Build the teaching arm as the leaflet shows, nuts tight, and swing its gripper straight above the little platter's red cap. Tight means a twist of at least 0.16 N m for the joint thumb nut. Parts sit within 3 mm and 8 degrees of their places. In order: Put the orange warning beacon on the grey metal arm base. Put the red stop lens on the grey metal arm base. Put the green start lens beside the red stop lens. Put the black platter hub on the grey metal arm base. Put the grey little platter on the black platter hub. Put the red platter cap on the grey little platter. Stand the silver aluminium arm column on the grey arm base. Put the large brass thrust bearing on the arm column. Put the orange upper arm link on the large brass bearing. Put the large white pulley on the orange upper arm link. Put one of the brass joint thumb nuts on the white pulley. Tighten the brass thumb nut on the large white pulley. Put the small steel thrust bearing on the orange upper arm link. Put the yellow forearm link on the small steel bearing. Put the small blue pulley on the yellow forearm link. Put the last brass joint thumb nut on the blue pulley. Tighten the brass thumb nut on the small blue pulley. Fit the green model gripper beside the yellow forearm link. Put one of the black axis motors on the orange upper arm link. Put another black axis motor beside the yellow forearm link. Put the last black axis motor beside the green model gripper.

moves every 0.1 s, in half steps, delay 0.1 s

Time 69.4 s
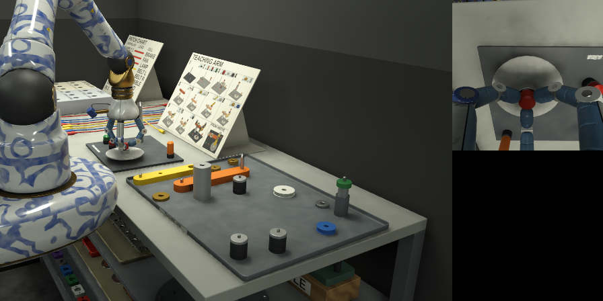C519 R429612583500600500499500600021t500481631i516508631m484508631e400493533

Ri503502501m497502501
R501496498t500498501i503502502m498502502
R501484498m498502502
R505472496t500497501i503502501m498502501
R521468477t500492501i507505500m493505500
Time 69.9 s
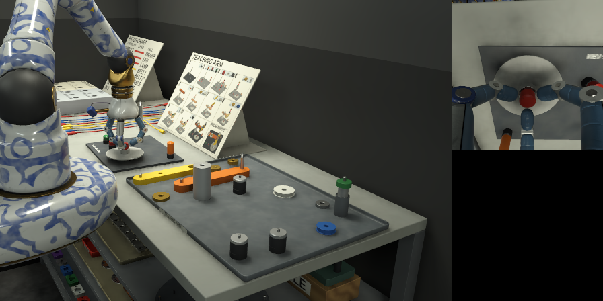C519 R429611583500600500499500600030t500477631i520511632m480511632e400492532

R542468457t500490504i509506504m491506504
R564470437500498500500t500492503m492505504e528468465
R578474424e536468463
R583476418498496499500e542470461
R587478415e543474462
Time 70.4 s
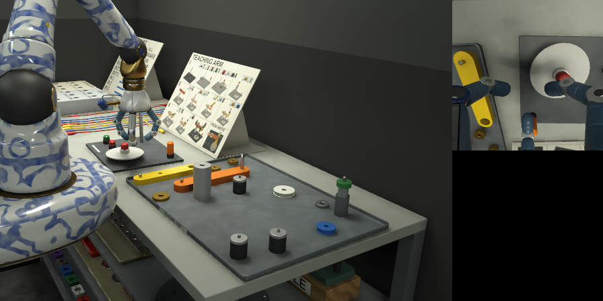C519 R440603573500600500498500600051t500466635i529517636m471517636e406484523

R587480415497498501500e542478464
R588480414499498502500e541482466
R588480414500496500500
R584480416
R585482414498498499500
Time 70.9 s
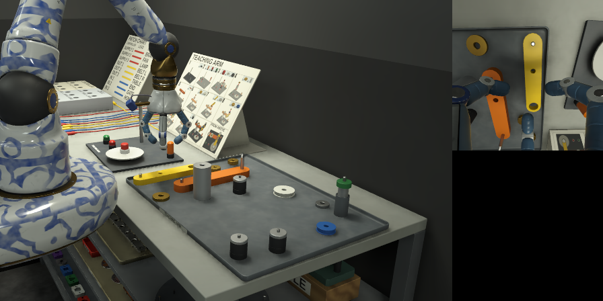C519 R465597547499600501495499600053t500465635i530517636m470518636e418477513

R583484418498498499500
R574488426498498499500
R558494443498498499500
R540502460e520506504
R525508475
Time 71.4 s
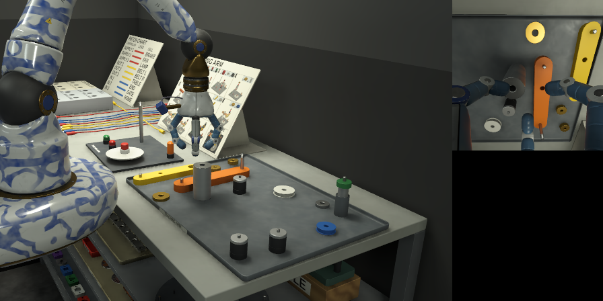C519 R485593527499600501493499600053t500465635i530517636m470518636e428476506

R511506488
hold
hold
hold
R502516501
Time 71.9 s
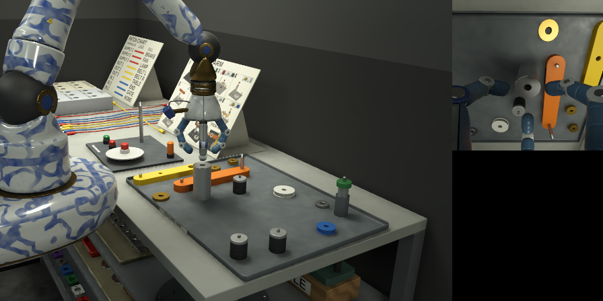C519 R488594523500600500493500600053t500465635i530517636m470518636e430477507

R500532500
R500540500
R500540500
R500532500
R500522500t500503499i498499497m502499497
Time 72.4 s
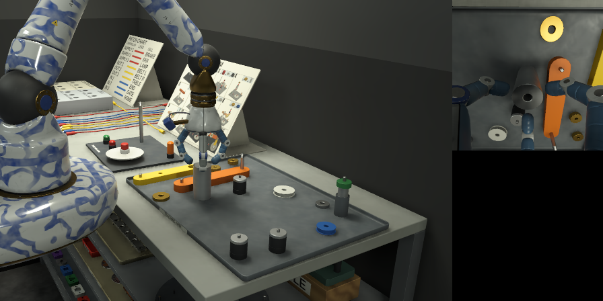C519 R489601523499600500493500600053t500465635i530517636m470518636e434480511

R500512500t500510497i493496496m507496496
R500508500t500512498i490494497m510494497
Rt500499499i499500500m501499500
Rt500500498i496498498m504498498
Rt500506495i490494494m510494494
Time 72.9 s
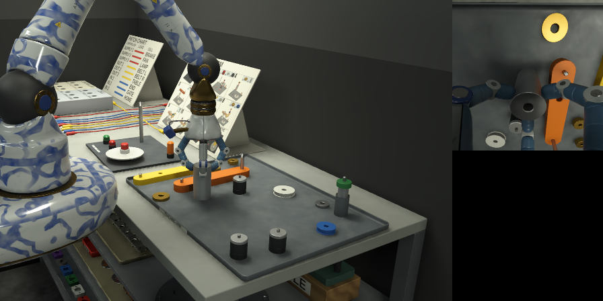C519 R489606523500600500493500600040t500472634i525515634m475514633e436482512

Rt500510495i486492492m514492492
R500496500t500506497i490494495m510494495
R500484500t500504499i493496497m507496497
R498468504
R490452515
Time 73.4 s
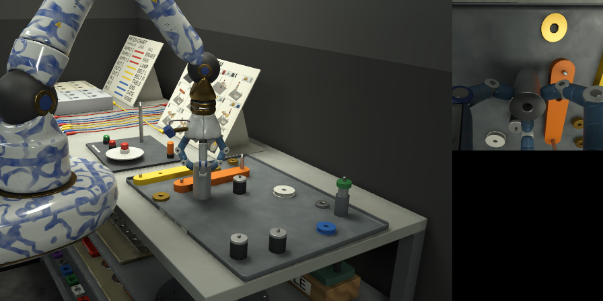C519 R489605524500600500493500600038t500472632i523514632m477513632e436481512

R482442533t500506497i492495496m508496496
R467440561t500507497i490494495m510495495e452484497
R455444583500502500500t500508496i488493494m511494494
R448454595t500509496i488493493m512494493
R446462598499502502500
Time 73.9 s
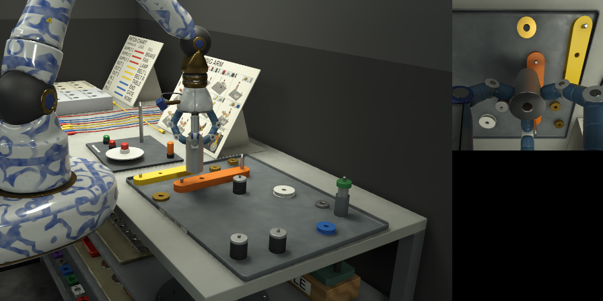C519 R482591536500600500493500600038t500472632i523513633m477513632e425477509

R446468600499502502500
R443470601e467512527
R444470599502502501500
R444470599
R445472602
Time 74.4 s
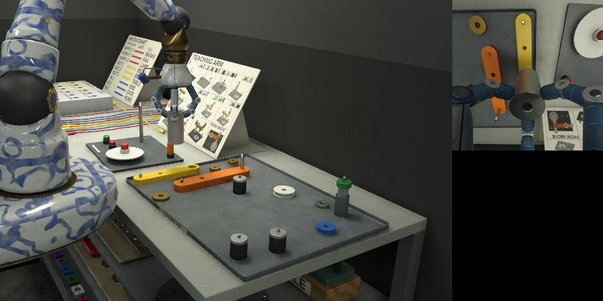C519 R469583560500600499495501600038t500472632i523513633m477513632e416479515

R446472600500502500500
R446470600e476530544
R446470600502502501500e478534545
R445470602e484540546
R446472600503502499500
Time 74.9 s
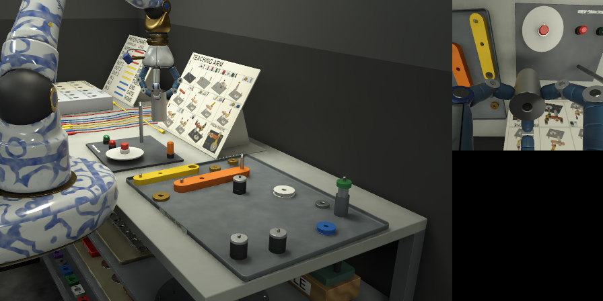C519 R454575588500600499497501600038t500473632i523513633m477513632e410486527

R444472599
R446474596502502501500
R453480586
R464488571
R476498548
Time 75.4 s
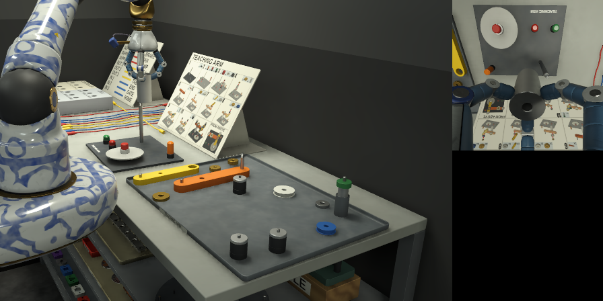C519 R439568615500600499498501600038t500473632i523513633m477513632e410503541

R486504529
R495502513
hold
hold
hold
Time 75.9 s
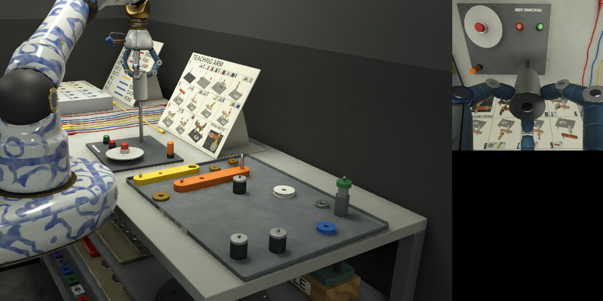C519 R434568624500600499499501600038t500473632i523513633m477513632e413512547

hold
R500500500
R500504500498500499500m511494494
R500508500
R501508498
R499508497
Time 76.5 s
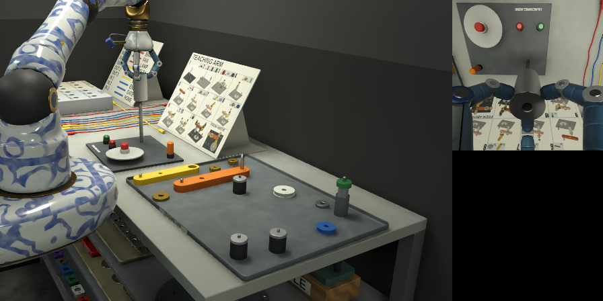C519 R434569625500600498498502600038t500473632i523513633m477513632e413512547

R498508499
R500508500
R501508498
R501508498
R498508499
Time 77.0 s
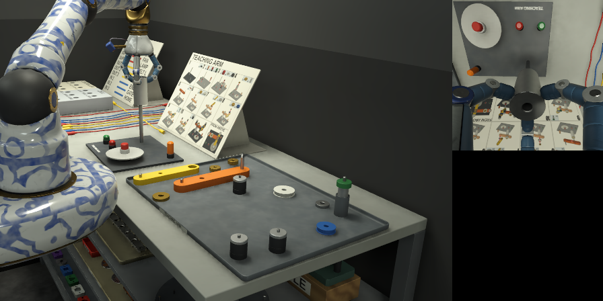C519 R434572625500600498499502600038t500473632i523513633m477513632e412512547

R498506499
R501502498
hold
hold
R500496500
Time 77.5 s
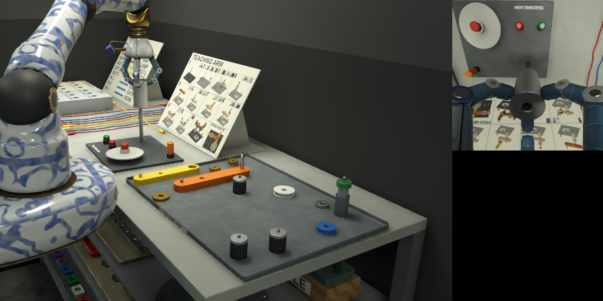C519 R434574624500600498498502600038t500473632i523513633m477513632e412512547

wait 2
R500510500
R500526500
R500542500
R501554498
R501568498e486516508
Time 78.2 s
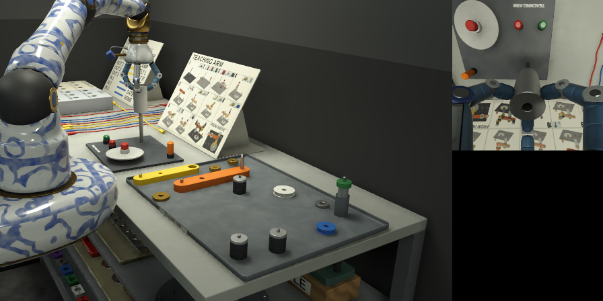C519 R434580624500600498498502600038t500472632i523513633m477513632e411513548

R500578500t500509495i487494493m511494495
R500572500
R500562500
R500546500
R500532500
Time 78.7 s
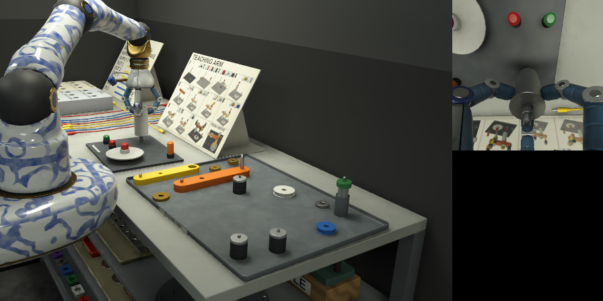C519 R434599624500600498499502600038t500473632i523514632m477513633e409519550

R500520500
R500510500
R500502500
hold
hold
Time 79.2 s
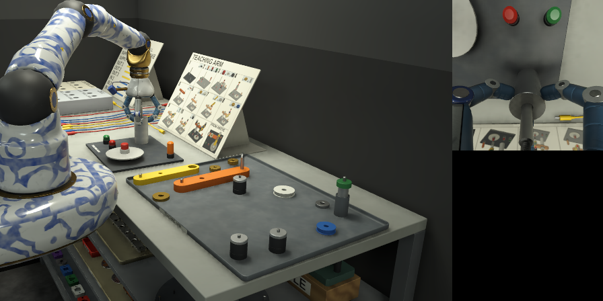C519 R434604624500600499499501600038t500473632i523514632m477513633e409520551

R500498500t500504498i494496497m506497497
R500496500t500500501i499500500m501500500
Rt500499500i501500500m499500500
R500496500t500499500i501501500m499501500
Rt500498499i501501500m499501500
Rt500498499i502501499m498501499
Rt500494504i505503503m494503503
Rt500496502m495503503
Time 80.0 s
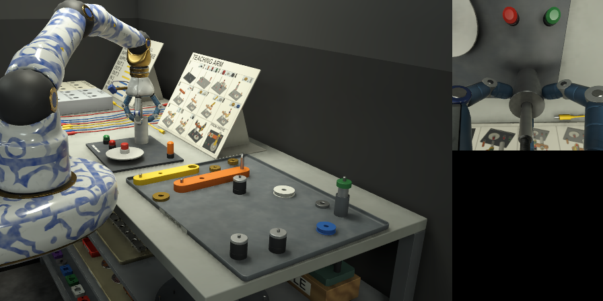C519 R434604624500600499499501600044t500469632i525515633m474514633e409520551

Rt500498502i504502503
R501496498
R501484498
R500468500
R500446500
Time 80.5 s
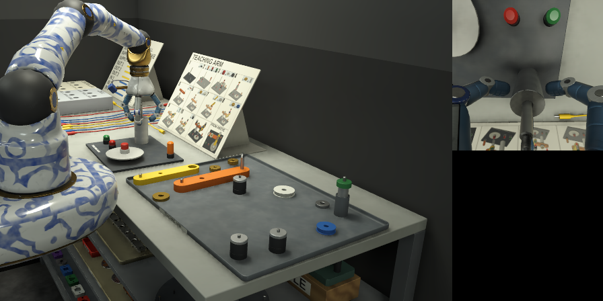C519 R434603624500600499499501600053t500466635i530518636m470517636e409519550

R501430494t500501499i498498497m502499497
R509420471t500503497i498498499m503499499
R518428442t500506496i494497498m506497498e484422457
R524462413t500501500i499499500m502499500e480414446
R531498392t500502500i496498498m504498498e485418440
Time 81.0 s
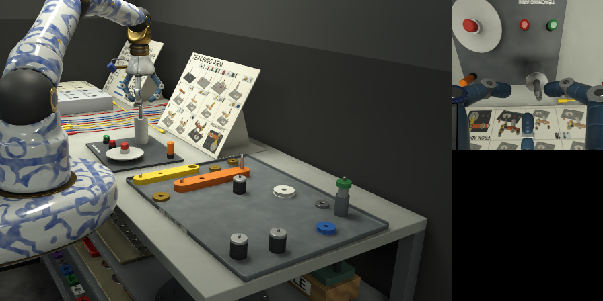C519 R436585618500600499499501600047t500469633i528516634m473516634e408507544

R535522382t500497501i502501499m498501499e492428439
R535532382t500498500e500440445
R534536384e506450451
R534536384497498501500e511458454
R535536382e515464456
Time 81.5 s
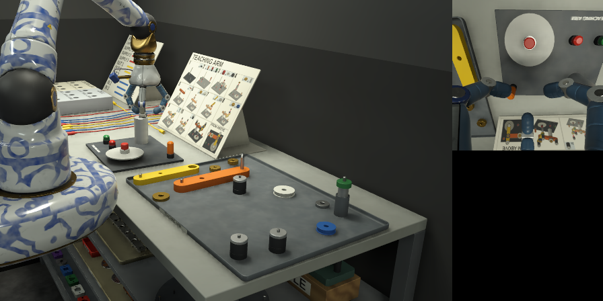C519 R445590588500600500499500600048t500468633i528516633m473516633e406488528

R534534384498500499500e518470458
R533534386e521474461
R534534387e525478466
R535536385e530482471
R533536386500498500500e535486473
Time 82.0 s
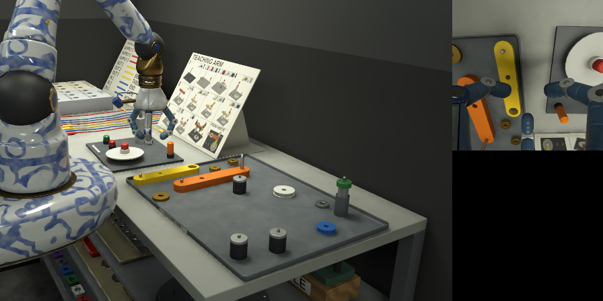C519 R453599557500600500498500600049t500468633i528516633m472516633e412479517

R532536387
R533536388
R529536404
R522532426
R513526450
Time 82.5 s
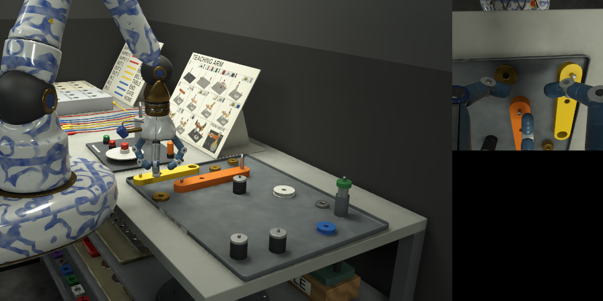C519 R462609527500600501497499600049t500468633i528516633m472516633e424477510

R507520470
R505512487
R502504496
hold
hold
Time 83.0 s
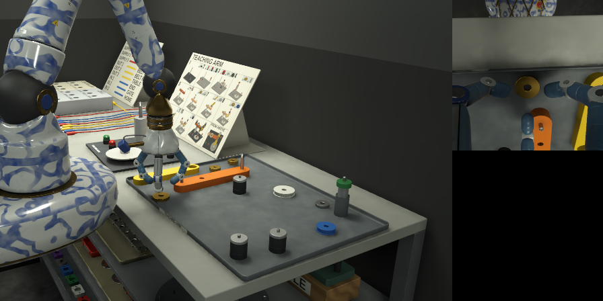C519 R464614520500600500497500600049t500468633i528516633m472516633e430478509

R500510500
R500520500
R500526500
R501528498
R501522498
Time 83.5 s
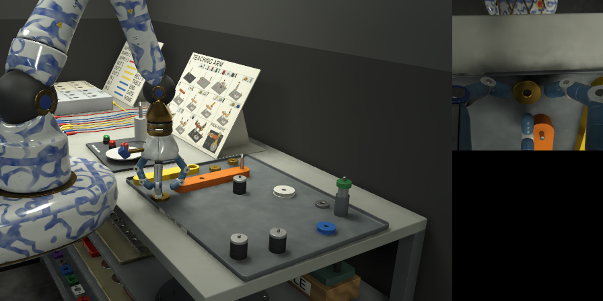C519 R464618520500600500497500600049t500468633i528516633m472516633e433480511

R500514500t500503499i498499499m502499499
R498508499t500508499i493496499m507496499
R500506500t500502500i498499500m502499500
Rt500501499i497498498m503499498
Rt500504499i494497498m506497498
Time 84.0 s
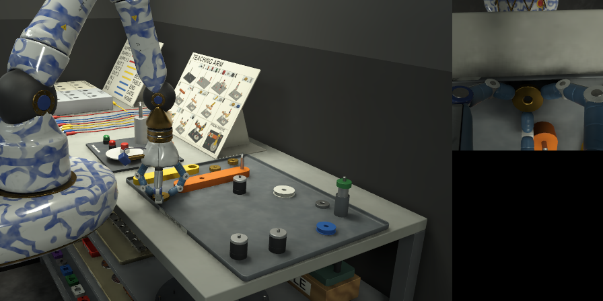C519 R464622519500600500497500600040t500472632i524514633m476514632e437482512

Ri494496498
hold
R500500500i496497498
R499488502
R497474505
R491460520t500503498i496498498
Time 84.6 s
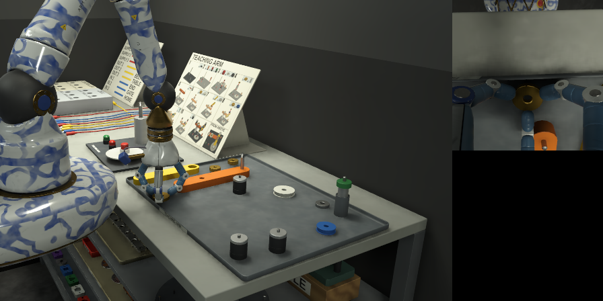C519 R464621520500600500497500600036t500474632i523513632m478513632e436482512

R483450543t500504498i495497498m504497498e431480501
R476448569i494497497m505497497
R466448591t500505497i493496497m506496496
R464452599t500506497m507496496
R463456601500502500500i492495496m508496496
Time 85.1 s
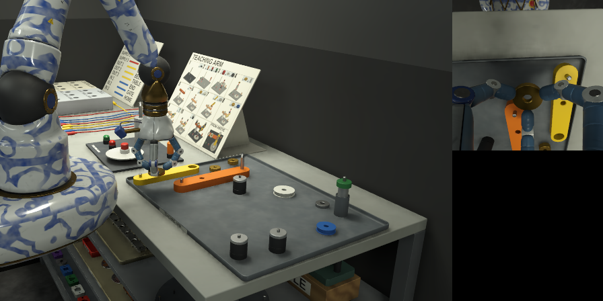C519 R460609531500600500497500600035t500474632i522513632m478513632e420477512

R464458603t500507496i491495495m509495495
R462460603e463512523
R462462603
R462462603
R464460603
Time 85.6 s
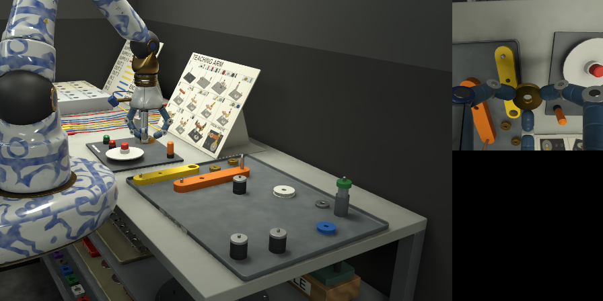C519 R449597562500600499498501600035t500474632i522513632m478513632e408479517

R463460601
R463460601e479530539
R463460605
R464462603
R465462602502502501500
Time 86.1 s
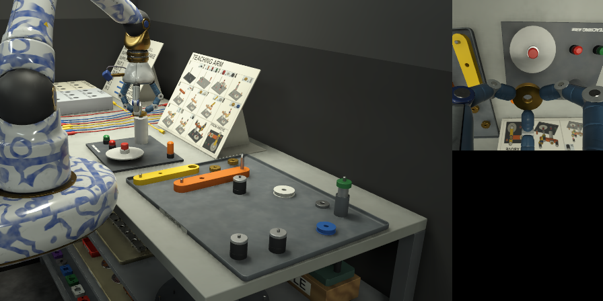C519 R440587587500600499498501600035t500474632i522513632m478513632e403487527

R469466586
R475472571
R483480548
R490488531
R497494514
